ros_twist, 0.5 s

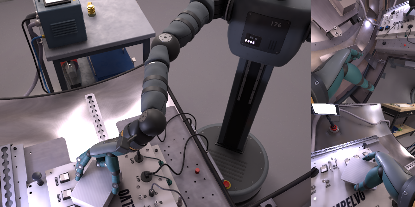R 692 -256 86, 53 4 -85, 0 -100 -5, 90, tips 13 -2 125, 23 101 125, 7 105 124, -10 42 58, -22 41 53. L 379 195 324, 0 0 -100, -100 0 0, 96, tips 15 12 123, 21 -106 124, 4 -106 125, -13 -107 122, -28 -104 102. Camera 981 29 830, -60 -27 -76, -41 91 0

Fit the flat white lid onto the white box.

right_twist: {linear: {x: 0.000, y: 0.000, z: 0.000}, angular: {x: 0.00, y: 0.00, z: 0.00}}
right_gripper: {position: 0.094}
right_thumb: {thumb_x: 0.002, thumb_y: -0.001, thumb_z: 0.001}
right_index: {index_x: 0.000, index_y: 0.014, index_z: -0.004}
right_middle: {middle_x: 0.000, middle_y: 0.002, middle_z: 0.000}
right_ring: {ring_x: 0.000, ring_y: 0.000, ring_z: 0.000}
right_little: {little_x: 0.000, little_y: 0.000, little_z: 0.000}
left_twist: {linear: {x: 0.000, y: 0.000, z: 0.000}, angular: {x: 0.00, y: 0.00, z: 0.00}}
left_gripper: {position: 0.096}
left_thumb: {thumb_x: 0.000, thumb_y: 0.000, thumb_z: 0.000}
left_index: {index_x: 0.000, index_y: 0.000, index_z: 0.000}
left_middle: {middle_x: 0.000, middle_y: 0.000, middle_z: 0.000}
left_ring: {ring_x: 0.000, ring_y: 0.000, ring_z: 0.000}
left_little: {little_x: 0.000, little_y: 0.000, little_z: 0.000}
